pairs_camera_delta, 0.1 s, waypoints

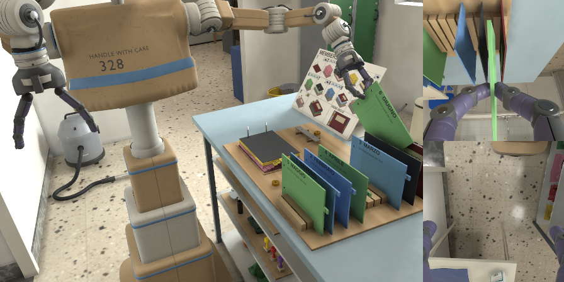R -323 -15 726, 10 88 46, 94 -24 26, 126, tips 0 -74 146, 0 74 147. L 484 -147 1100, 29 92 -25, 94 -23 25, 0, tips 0 6 145, 0 -7 146. Base. Camera 679, -10 -88 -46

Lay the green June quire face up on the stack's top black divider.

R: position x=-2 y=-4 z=+3 rotation rx=-0.2 ry=+0.1 rz=-0.2 | L: position x=-2 y=-3 z=+3 rotation rx=-0.2 ry=+0.0 rz=+0.0 thumb thumb_x=+0 thumb_y=-27 thumb_z=-17 index index_x=+0 index_y=+39 index_z=-29 | base forward=-70 left=+0 turn_left=+0.0
